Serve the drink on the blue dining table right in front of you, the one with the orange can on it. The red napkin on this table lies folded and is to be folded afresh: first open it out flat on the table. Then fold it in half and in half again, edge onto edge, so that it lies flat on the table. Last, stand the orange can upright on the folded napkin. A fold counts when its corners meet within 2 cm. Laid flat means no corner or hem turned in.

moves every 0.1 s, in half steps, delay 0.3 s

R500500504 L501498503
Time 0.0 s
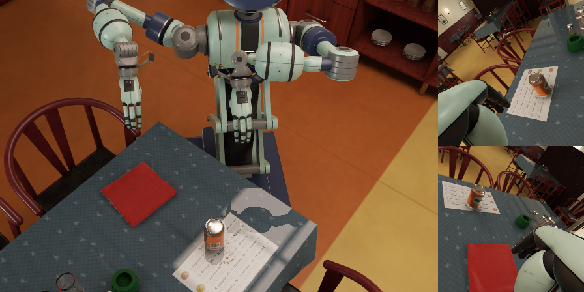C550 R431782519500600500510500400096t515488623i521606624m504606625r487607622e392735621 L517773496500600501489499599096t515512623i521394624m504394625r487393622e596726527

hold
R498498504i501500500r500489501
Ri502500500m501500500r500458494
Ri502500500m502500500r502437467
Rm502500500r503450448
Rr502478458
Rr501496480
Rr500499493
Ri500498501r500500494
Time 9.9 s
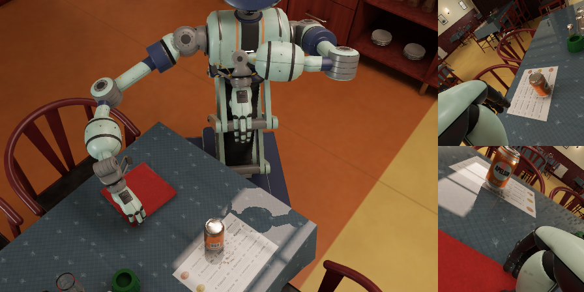C550 R430839452499600502566502425025t515526624i523567625m506566625r490540567e400785549 L517773496500600501489499599096t515512623i521394624m504394625r487393622e596726527

Ri500501500
R499508506
hold
hold
Rm500503501
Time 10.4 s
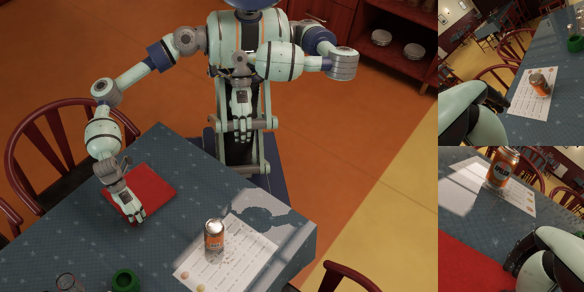C550 R430839452499600502566503425025t515526624i524567625m506567625r490540567e399784549 L517773496500600501489499599096t515512623i521394624m504394625r487393622e596726527

hold
R500510504t499500500
hold
Rt499499500
Ri500500501
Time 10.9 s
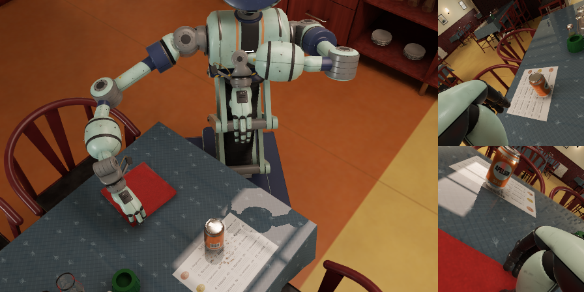C550 R430839452499600502566503425025t515527624i524568625m506567625r490540567e399784549 L517773496500600501489499599096t515512623i521394624m504394625r487393622e596726527

hold
Rm500503502
hold
Rt500498500i500503500m500504501
R498510504504500502500t500494500i500508500m500508501
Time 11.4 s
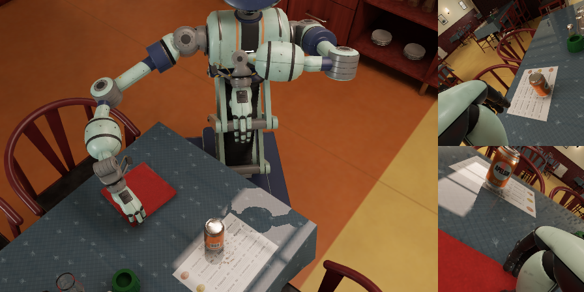C550 R430839452499600502566502424026t515526624i524567626m506568625r490540567e399784549 L517773496500600501489499599096t515512623i521394624m504394625r487393622e596726527

Rt500489500i500512500m500513501
R500508504t500485500i499516500m500518501
Rt501485499i499518499m500520500
Rt501494500i500514499m500516500
Rt500499500i500509499m500511500 L499500502
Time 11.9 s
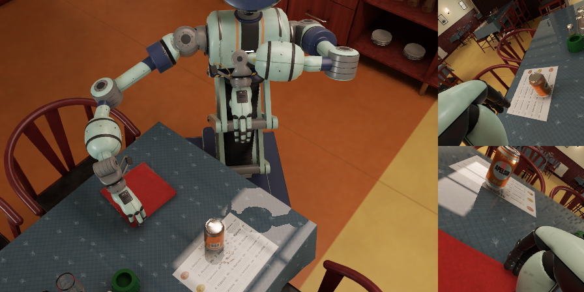C550 R430839452498600503566503425046t515516624i523577625m506577625r490540567e400784549 L517773496500600501489499599096t515512623i521394624m504394625r487393622e596726527

Rt500504500i500501500m500504500
R501496503500500500500t500513500i500491501m500493501r500500498
R500488504502500501500t501523497i500484500m500486499r500500497
R498478504504500502500t502526495i500483499m500483498r500500497
R499466502t501517496i500487499m500487498r500500497
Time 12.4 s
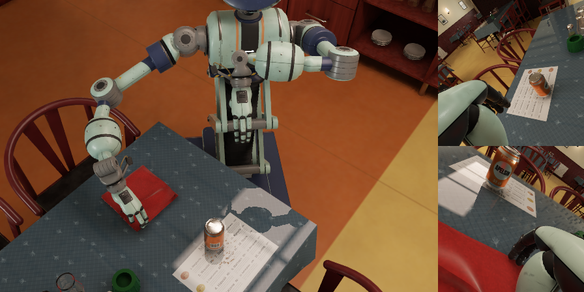C550 R430839452498600502566503425063t515511624i523590625m506589624r490540566e399784549 L517773496500600501489499599096t515512623i521394624m504394625r487393622e596726527

R501466503t499482503i501505501m500505502r500500502
R501480503t498475504i501510501m500510502
Rm500509502
Ri500504500
R500498504
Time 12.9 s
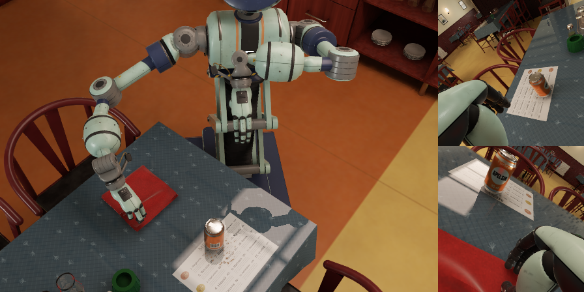C550 R430833452498600504566504425035t516526623i523576625m506576624r490540564e399782549 L517773496500600501489499599096t515512623i521394624m504394625r487393622e596726527

Rt500504500i500499500
R488498514497504501500t500507500i500496500m500496500
R470498527496508500500i500495500m500495500
R461500534496508498500t500505500i500495500m500495500
R465508531496508498500i500495500m500495500
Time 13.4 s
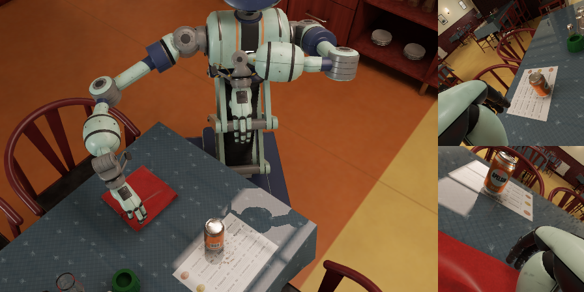C550 R429833453497600504565504424051t515515624i524581625m506581625r490540566e398782550 L517773496500600501489499599096t515512623i521394624m504394625r487393622e596726527

R478516520t501503500i500498500m500498500
R491522509t501513497i499493499m500493498r500500498
R499520502t500501500i500499500m500499500r500500501
Rt500507499i500495500m500495499r500500499
R500500504t500493502i500502501m500502501r500500501
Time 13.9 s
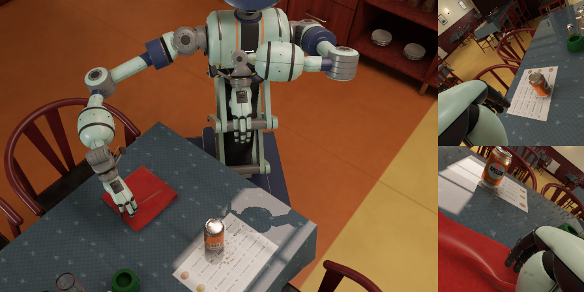C550 R422836458498600501561502421035t515523624i524574625m506574625r490540565e394780557 L517773496500600501489499599096t515512623i521394624m504394625r487393622e596726527

Rt500495501
hold
hold
Rt500503500i500496500m500498500
Rt500506500i500494500m500495500
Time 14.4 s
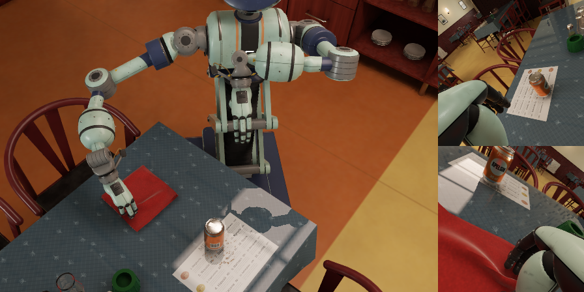C550 R422837458498600501561502421036t515522625i523573626m506573625r490540566e394780557 L517773496500600501489499599096t515512623i521394624m504394625r487393622e596726527

Ri500494500m500495500
Rt500505500i500493500m500495500
Rt500504500i500493500m500495500
Rt500504500i500493500m500495500
Rt500504500i500493500m500495500
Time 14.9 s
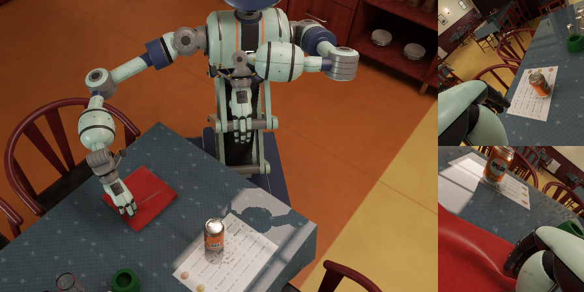C550 R422837458498600501561502421027t515526625i523567626m506569625r490540566e394780557 L517773496500600501489499599096t515512623i521394624m504394625r487393622e596726527

Rt500504500i500493500m500495500
Rt500505500i500493499m500495500
Rt500505500i500493499m500495500
Rt500505500i500494499m500495500
Rt500505500i500495500m500495500
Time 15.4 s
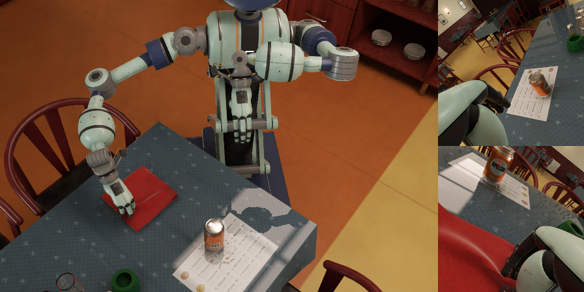C550 R422837458498600501561502421011t515532625i523556626m506561625r490540566e394780557 L517773496500600501489499599096t515512623i521394624m504394625r487393622e596726527

Rt500505500i500496499m500495500
Rt499506500m500495500
Rt500507499i500497499m500494499
Rt500508499m500494499
Rt500506499i499499500m500499499
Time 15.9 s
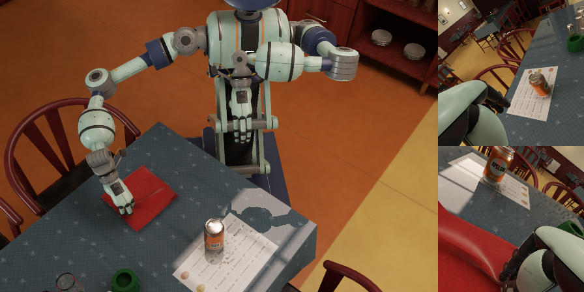C550 R422837458498600501561502421000t515538625i524550625m506553626r490540566e394780557 L517773496500600501489499599096t515512623i521394624m504394625r487393622e596726527

Rt501510497i498497499m499496498r500500499
Rt501516494i497493497m499493496r500500497
Rt502519493i497491497m499491496
Rr500500497
Rm499491496r500500497
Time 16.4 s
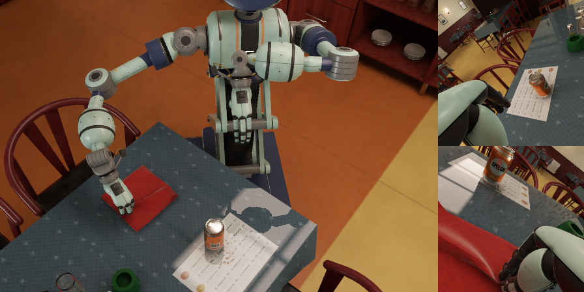C550 R422837458498600501561502421000t515540626i524550626m506551626r490540565e394780557 L517773496500600501489499599096t515512623i521394624m504394625r487393622e596726527

hold
Rr500500497
Rr500501497
R496496503500504500500
R486486501498516499500r500501498
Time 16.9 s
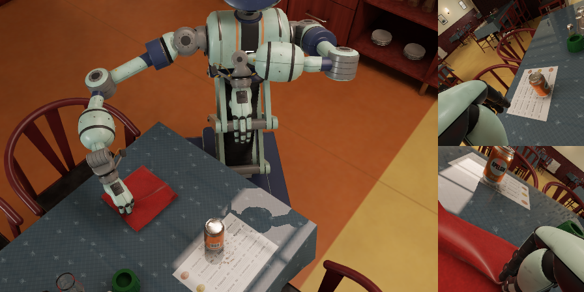C550 R422838458498600501561502421000t514540625i524550626m505551626r490540560e394780557 L517773496500600501489499599096t515512623i521394624m504394625r487393622e596726527

R474476502498528499500r500501498
R469474503498532499500
R467480502498532499500r500501499
R465488501499532497500r500501499
R462494502499532497500
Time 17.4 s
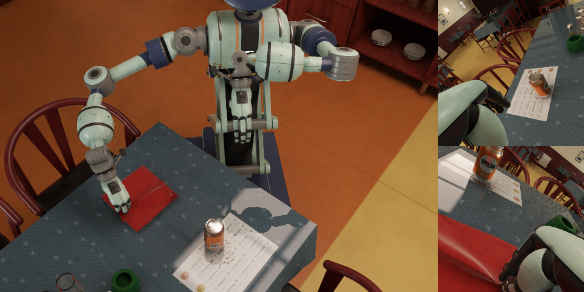C550 R418834458499600501549501413000t514540625i524550626m505551626r490542557e392777560 L517773496500600501489499599096t515512623i521394624m504394625r487393622e596726527

R459500505498532499500
R458504507499532502500
R457510508499530502500
R454516509500530500500t502518493
R449520511500532500500
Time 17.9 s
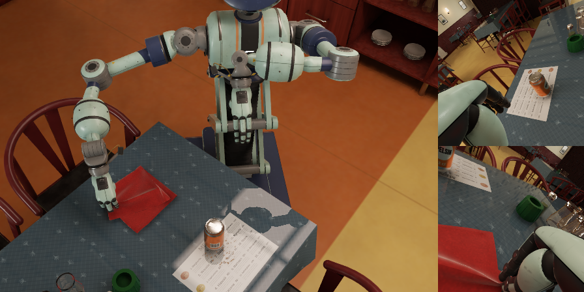C550 R408833458501600500520500402000t515540625i524550626m505550626r490543555e390774564 L517773496500600501489499599096t515512623i521394624m504394625r487393622e596726527

R453522511500528500500
R473514508500516500500
R491502504
hold
hold
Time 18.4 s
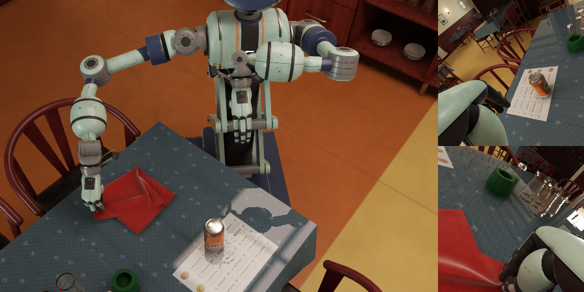C550 R396838459501600500494500400000t515540625i524550626m505550626r490543555e389773567 L517773496500600501489499599096t515512623i521394624m504394625r487393622e596726527

hold
Rt502516494i498494497m501494496r500500501
Rt501505497i500503500m501503498r500499504
Rt500491499i501514500m501513499r500500507
Rt500484500i501517501m500516500r500498509
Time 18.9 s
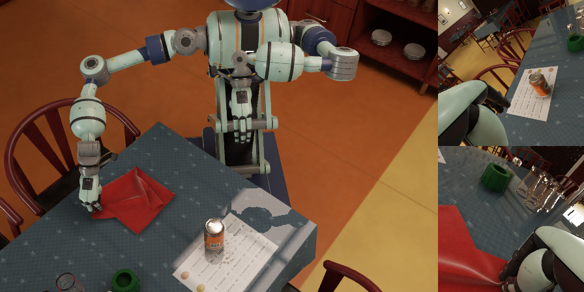C550 R396838459501600500493500400000t515540625i524550626m506550626r490543556e389773567 L517773496500600501489499599096t515512623i521394624m504394625r487393622e596726527

Rt500483501i500515500m500515501r500498507
Rt500491500i499508499m500507500
Ri499502499
hold
R501494503500508500500
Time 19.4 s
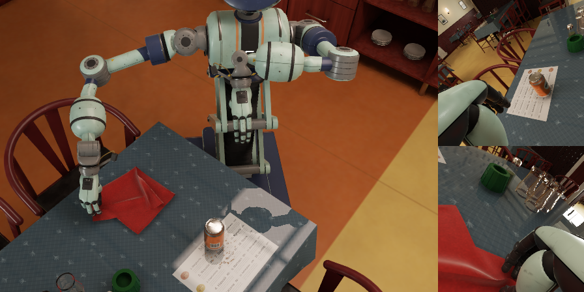C550 R396838459501600500493500400026t515526625i525567626m507568625r490540566e389773567 L517773496500600501489499599096t515512623i521394624m504394625r487393622e596726527

R500482500501520503500
R499476497501530503500
R500482496500534500500
R501492494500536500500
R500496491502536501500
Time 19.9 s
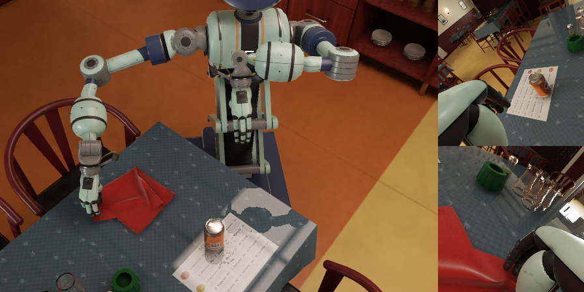C550 R396835459500600500480500402028t515525624i524568625m507568625r490540566e389773566 L517773496500600501489499599096t515512623i521394624m504394625r487393622e596726527

R498498487502534501500e524526452
R499498486500534500500e527530451
R500496487500528500500e527528455
hold
hold
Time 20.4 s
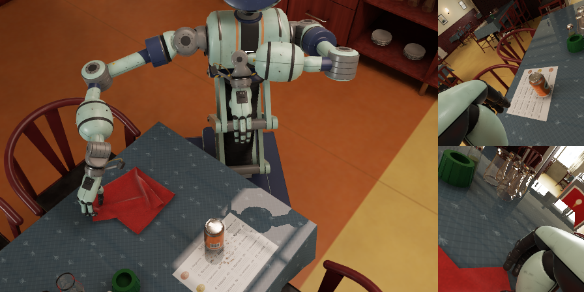C550 R396833455500600501449501414028t515525624i524568625m507568625r490540566e392777560 L517773496500600501489499599096t515512623i521394624m504394625r487393622e596726527

hold
hold
R512494500500486500500t500501500
R523488495500472500500t500506499i499498500m500498500r500500499
R529486493498466499500t500501500i500499500m500499500r500500499
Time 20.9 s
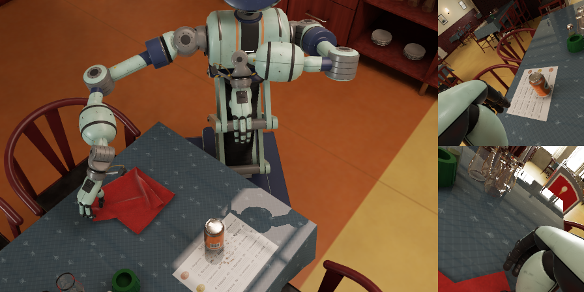C550 R396834454500600501444501417028t515525624i524568625m507568625r490540566e393777558 L517773496500600501489499599096t515512623i521394624m504394625r487393622e596726527

R531486494498466499500t500502500i500499500
R531490494500466500500t500498500r500500501
R529490493500466500500t500498500r500500501
R529492493500466500500
R530494496498466499500
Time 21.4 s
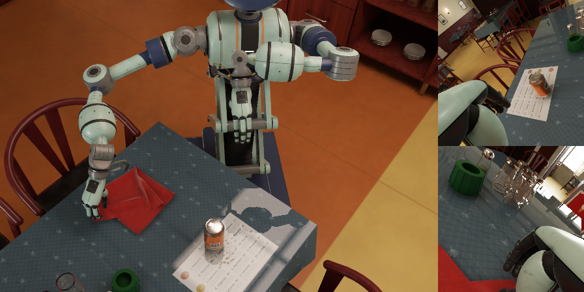C550 R402831452500600501468501405024t515528624i524567625m507567625r490540565e393777558 L517773496500600501489499599096t515512623i521394624m504394625r487393622e596726527

R530496496498466499500
R530496496500466500500
R531496494500466500500
R531496494501466498500
R530498496501466498500
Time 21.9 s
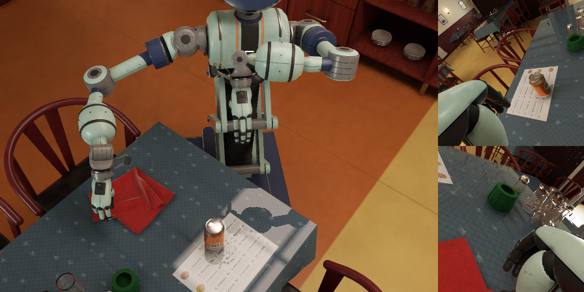C550 R410830450499600501500501400026t515526624i524567625m507567625r490540566e394778556 L517773496500600501489499599096t515512623i521394624m504394625r487393622e596726527

R531500497498466499500
R531502497500466500500
R532504495500466500500
R532506495500466500500
R531508497500466500500
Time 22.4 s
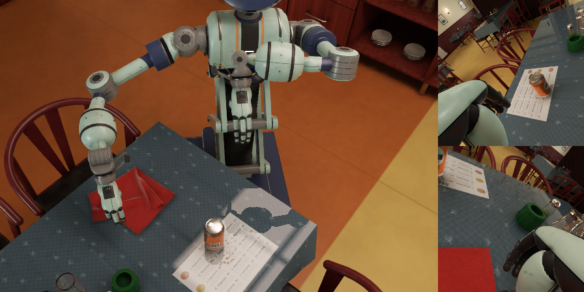C550 R420830447499600502535502406026t515526624i524567625m507567625r490540566e397781551 L517773496500600501489499599096t515512623i521394624m504394625r487393622e596726527

R530508496500466500500
R530510496500466500500
R530518496500466500500
R527524496500468500500
R516518500498480499500
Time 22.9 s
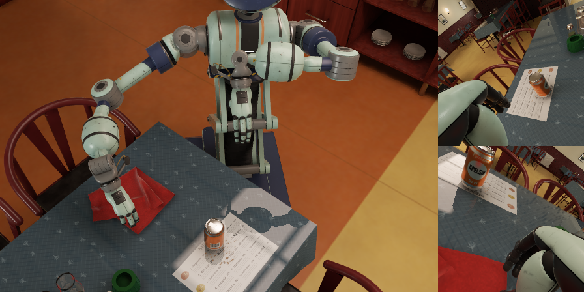C550 R428833445498600502563503423026t515526624i524567625m507567625r490540566e403784544 L517773496500600501489499599096t515512623i521394624m504394625r487393622e596726527

hold
hold
hold
hold
R501498503
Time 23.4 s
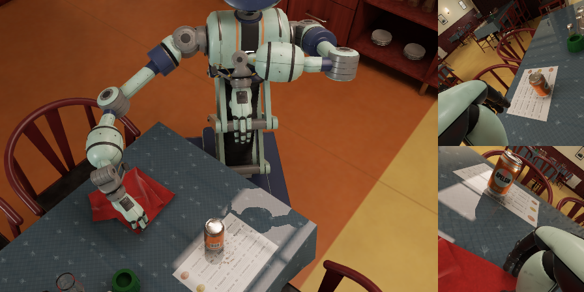C550 R432837444498600502575502434026t515526624i524567625m507567625r490540566e407787540 L517773496500600501489499599096t515512623i521394624m504394625r487393622e596726527

R501502503
R502508501
R501510503
hold
hold
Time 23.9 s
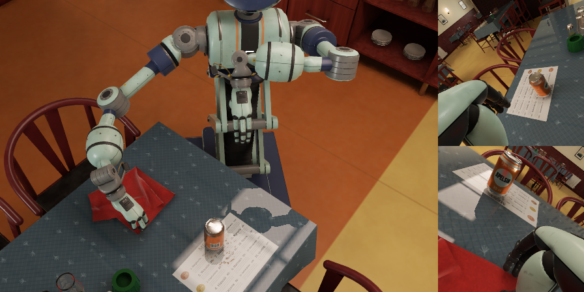C550 R432837444498600502575502433026t515526624i524567625m507567625r490540566e407787540 L517773496500600501489499599096t515512623i521394624m504394625r487393622e596726527

hold
hold
R501498503
R501502503
R500506504
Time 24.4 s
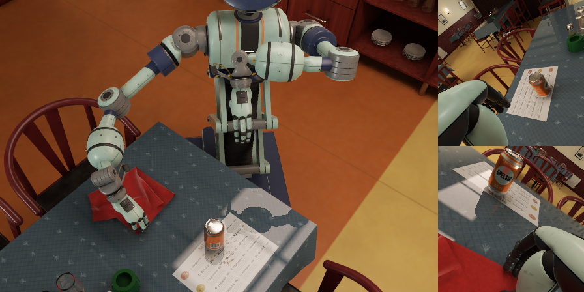C550 R432838444498600502575502433026t515526624i524567625m507567625r490540566e407787540 L517773496500600501489499599096t515512623i521394624m504394625r487393622e596726527

R500506504
R500506504
R500508504i500501500
R500508504501500503500t500503500i499500500m500499500r500500499
R500510504t501507499i499498500m500498500r500500497
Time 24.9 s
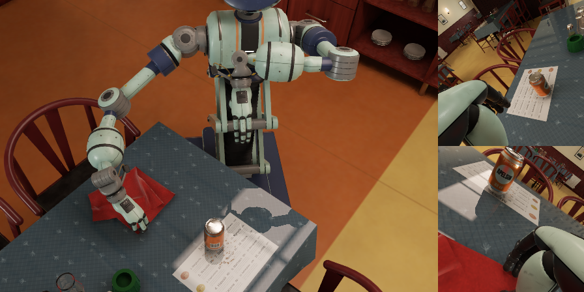C550 R432839444498600501574502433026t515526624i524567625m507567625r490540566e408788540 L517773496500600501489499599096t515512623i521394624m504394625r487393622e596726527

Rt501510498i499496499m500496499
Rr500500497
Rt500502500i500499500m500499500r500500497
Rt500498501i501501501
Rt499496501m500502501r500501497
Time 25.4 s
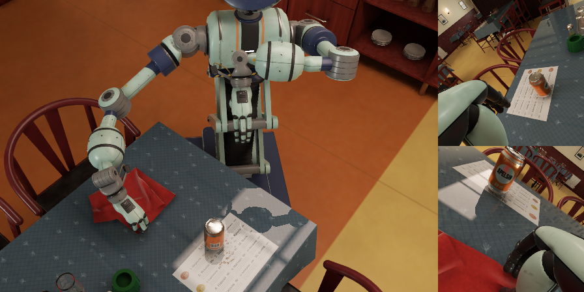C550 R433840444498600501574502433013t516534622i523563624m506563624r490540563e408788540 L517773496500600501489499599096t515512623i521394624m504394625r487393622e596726527

Rm500501501r500501499
Rr500501500
R499508506501500498500t500497501r500500502
R499508506499500497500i500502501
R499510506r500499502
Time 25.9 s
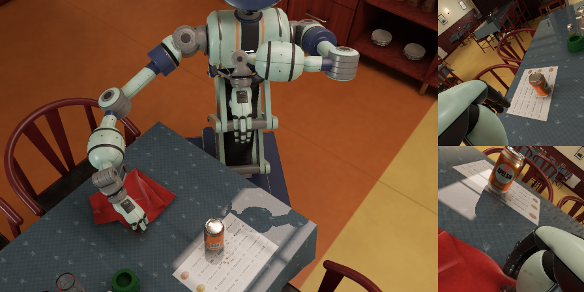C550 R433840444498600501574502433015t515532623i523562624m506563624r490541560e408788540 L517773496500600501489499599096t515512623i521394624m504394625r487393622e596726527

Rr500499502
R499510506m500501501
Rt500497501r500500502
hold
hold
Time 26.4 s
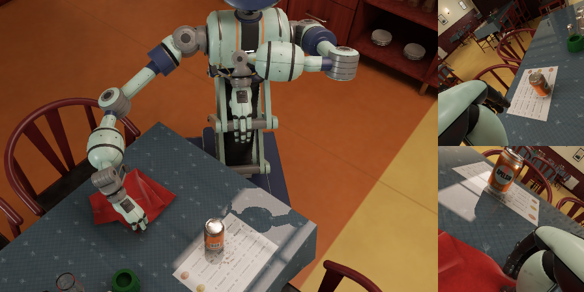C550 R433839444499600500574501433016t515532623i523562624m506563624r490540563e407788540 L517773496500600501489499599096t515512623i521394624m504394625r487393622e596726527

hold
R499510506502500501500
R499510506504500502500
hold
hold
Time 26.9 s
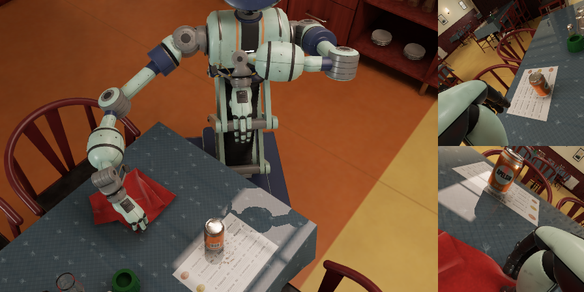C550 R433839444499600500574501433016t515532624i523563624m506563624r490540565e407788540 L517773496500600501489499599096t515512623i521394624m504394625r487393622e596726527

hold
hold
R499510506501500503500t500493501i501507501m500506501r500500501
R500510504503500504500t500485501i501514501m500514501
Rt500481501i501519501m500518501r500500501
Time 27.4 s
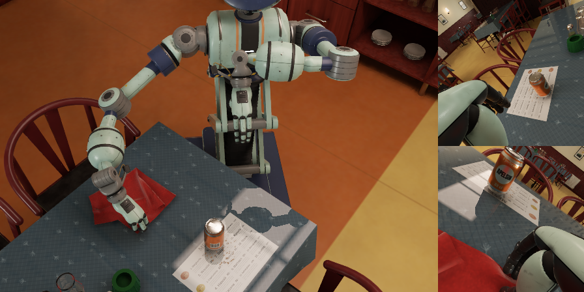C550 R433839444499600501574502433017t515531624i523563624m506563624r490540565e408788540 L517773496500600501489499599096t515512623i521394624m504394625r487393622e596726527

Rt500484500i500517501m500516501
Rt500488499i500515500m500513500
R499512506t500496500i500511500m500510501
Rt500501500
R501496503502500501500t500502500m500504501
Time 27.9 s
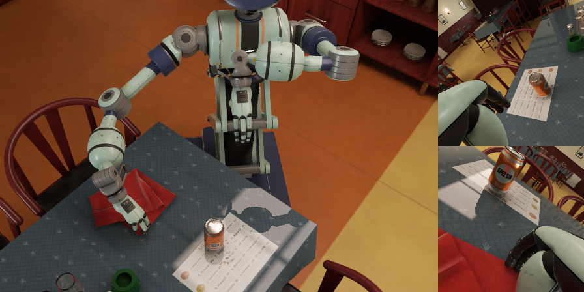C550 R433839444498600501574503433055t515511624i523581625m506581625r490540566e408788540 L517773496500600501489499599096t515512623i521394624m504394625r487393622e596726527

R501488503t500503500
R500478504t500506500i500496500m500497500
R499466506t501511499i500492500m500493499r500500497
R500466504t501514498i500490500m500491499
R500480504t500495500i500499500m500499500r500500501
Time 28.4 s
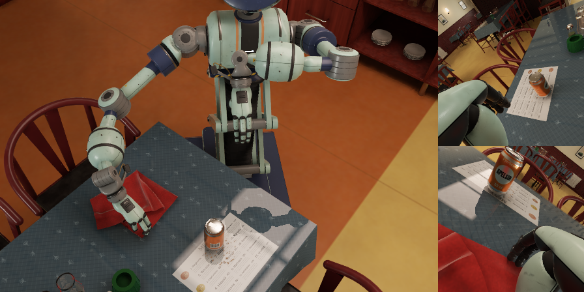C550 R433838444497600502574503433060t515512624i524588625m506587625r490540566e407787540 L517773496500600501489499599096t515512623i521394624m504394625r487393622e596726527

Rt499492501i500500501m500500501
Rt499489501i500503500m500503501
R501498503m500501500
R492496507500498500500t500504500i500497500m500497500
R471494512498490499500t500506500i500493500m500493500
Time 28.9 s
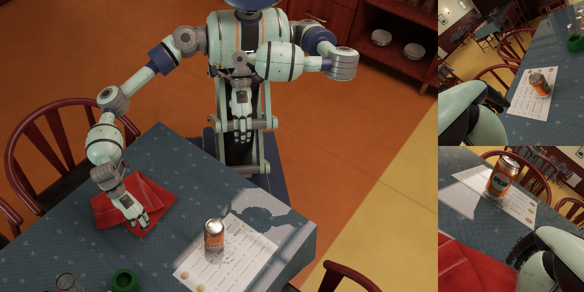C550 R432833444497600502574504433052t515515624i524581626m506581625r490540566e407786540 L517773496500600501489499599096t515512623i521394624m504394625r487393622e596726527

R456496515498486499500i500490500m500490500
R457504515499488497500t500504500i500495500m500495500
R472510514499490497500t500504500i500496500m500495500
R486514508i500498500
R497518505t500501500m500499500
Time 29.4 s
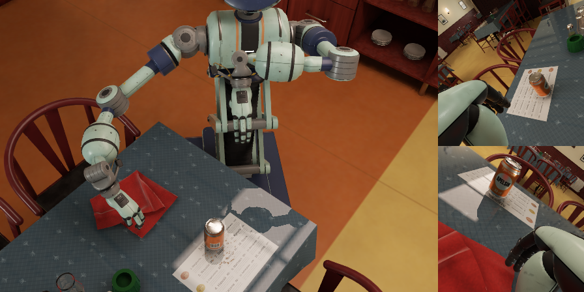C550 R425833446498600502580502440040t515518624i524573626m506573625r490540566e406785540 L517773496500600501489499599096t515512623i521394624m504394625r487393622e596726527

R502518505t500505499i500496499m500497499r500500499
R500514504t500502500i500499500m500500499r500499500
R500508504t500504500i500498500m500498500r500500499
Rt500499500i500502500m500501500r500500501
Rt500499500i500501500m500501501
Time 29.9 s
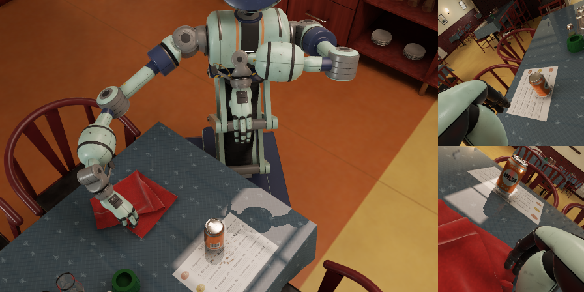C550 R423837446499600501581502442031t515523624i524569625m506570625r490540565e407787540 L517773496500600501489499599096t515512623i521394624m504394625r487393622e596726527

hold
Rt500503500i500497500m500497500
Rt500505500i500495500m500495500
Rm500495500
Rt500504500i500495500m500495500
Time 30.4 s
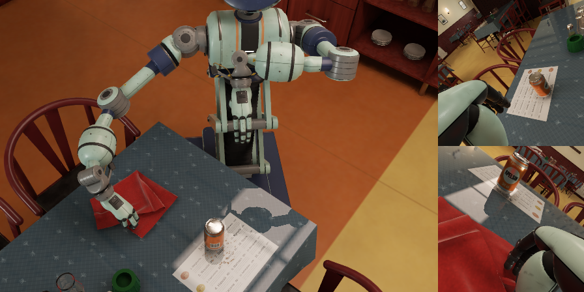C550 R423838446499600501581502442033t515523624i524571625m506571626r490540566e407787540 L517773496500600501489499599096t515512623i521394624m504394625r487393622e596726527

Rt500504500i500495500m500495500
Ri500495500m500495500
Rt500504500i500495500m500495500
Rt500504500i500495500m500495500
Rt500504500i500495500m500495500
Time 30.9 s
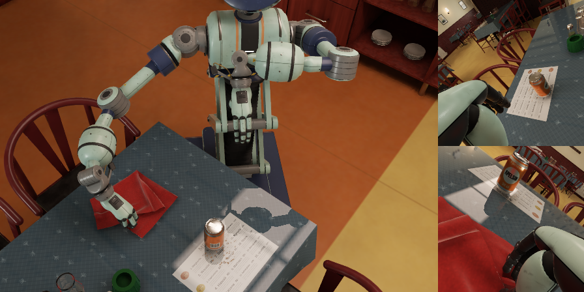C550 R423838446499600501581502441017t515530624i524562625m506562626r490540566e407787540 L517773496500600501489499599096t515512623i521394624m504394625r487393622e596726527

Rt500504500i500495500m500494500
Rt500504500i500495500m500494500
Rt500504500i500495500m500494500
Rt500505500i500494500m500494499
Rt500505500i500494499m500494499
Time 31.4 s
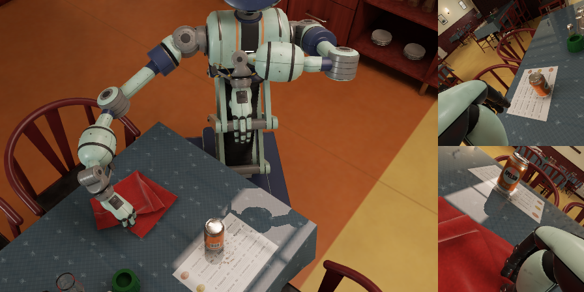C550 R423838446499600501581502441004t515535624i524555626m506554626r490540566e407787540 L517773496500600501489499599096t515512623i521394624m504394625r487393622e596726527

Rt499505500
Rt499507500
Rt500507498i499497499m499495498r500500499
Rt501513495i498494497m499492496r500500498
Rt501519493i497491497m499490495r500500497
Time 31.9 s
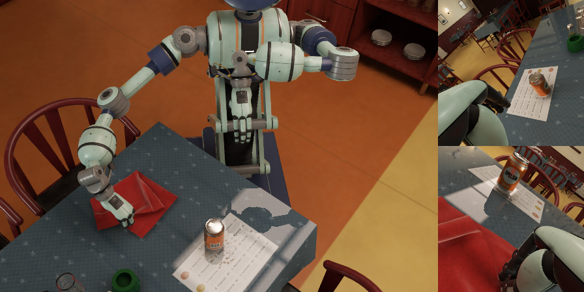C550 R423838446499600501581502441000t515538626i525549625m507550627r490540566e407787540 L517773496500600501489499599096t515512623i521394624m504394625r487393622e596726527

Rt501520493m499490495r500500497
Rr500500497
Ri496492497r500500497
Rr500500497
Rr500500497
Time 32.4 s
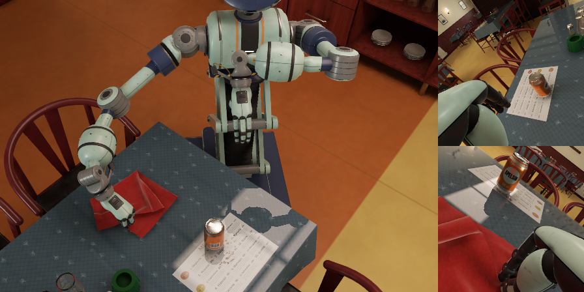C550 R423838446499600501581502441000t516538626i525548625m509549627r490540563e407787540 L517773496500600501489499599096t515512623i521394624m504394625r487393622e596726527

Rr500501497
R503496504r500501497
R520492504500496500500
R545488504498488499500r500501498
R559486505498484499500
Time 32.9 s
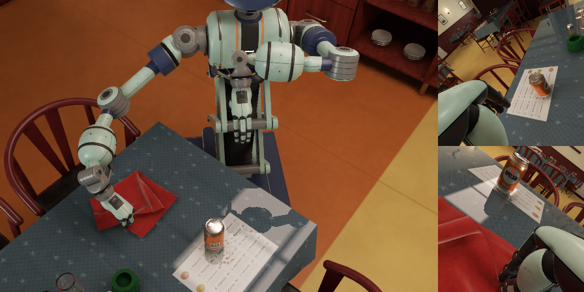C550 R423838446499600501581502441000t516538626i524548625m508549627r490541558e407787540 L517773496500600501489499599096t515512623i521394624m504394625r487393622e596726527

R561486506498484499500r500502499
R560490507498486499500
R560492510499486497500e529504472
R561494513499484497500e529504472
R560494515498484499500
